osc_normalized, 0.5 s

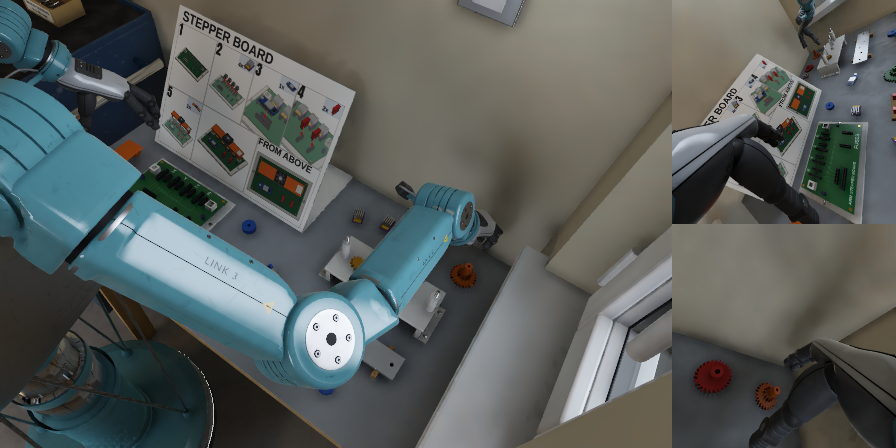R 390 -657 93, 0 0 -100, 70 -71 0, 96, tips 15 -12 123, 21 105 124, 4 106 125. L 367 -15 180, 0 0 -100, -59 80 0, 96, tips 15 12 123, 21 -106 124, 4 -106 125. Base. Camera -119 -539 786, 57 12 -81, 31 -95 7

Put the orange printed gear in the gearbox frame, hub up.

[0.019, -0.067, -0.032, 0.000, 0.000, 0.000, -0.68, 0.001, 0.052, 0.006, -0.001, -0.059, 0.005, 0.000, -0.046, 0.000, 0.000, 0.000, 0.000, 0.000, 0.000, 0.000, -1.00, 0.000, 0.000, 0.000, 0.000, 0.000, 0.000, 0.000, 0.000, 0.000, 0.000, 0.000, 0.000]
